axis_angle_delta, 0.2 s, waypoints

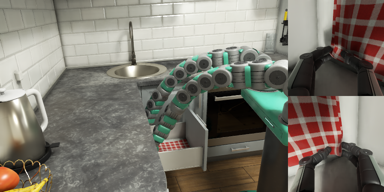R 808 -280 434, 36 10 -93, 92 13 37, 23, tips 0 -20 146, 12 19 146, -12 19 147. L 758 -68 434, 48 12 -87, -83 -25 -50, 22, tips 0 20 145, 12 -19 146, -12 -19 147. Camera 598 1085 1324, 11 -93 -36, -99 -9 -6

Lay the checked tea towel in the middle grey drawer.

right position: 0.5 0.1 -0.1; rotation: 0.04 -0.68 0.74 0.7; gripper: 2.3; thumb: 0.0 0.0 0.0; index: 0.0 0.1 0.0; middle: 0.0 0.1 0.0
left position: 0.5 0.1 0.0; rotation: 0.06 -1.00 -0.01 0.5; gripper: 2.2; thumb: 0.0 0.0 0.0; index: 0.0 0.0 0.0; middle: 0.0 -0.1 0.0
